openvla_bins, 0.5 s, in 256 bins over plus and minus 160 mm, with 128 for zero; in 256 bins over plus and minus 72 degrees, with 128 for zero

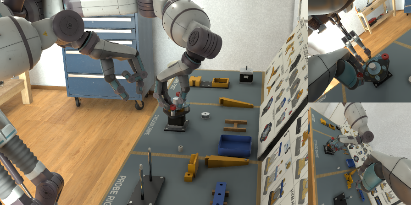R -62 -32 1258, 33 92 22, 85 -39 36, 10, tips 21 36 153, 24 79 155, 9 55 93. L 64 4 1540, 5 93 38, 93 9 -34, 16, tips 22 -38 153, 34 -73 154, 9 -75 155. Base. Camera 691, -4 -93 -37

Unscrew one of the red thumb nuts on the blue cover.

128 128 128 128 128 128 23 128 128 128 128 128 128 128 128 128 127 127 128 124 30 89 0 129 124 126 128 130 127 128 131 127 128 128 128
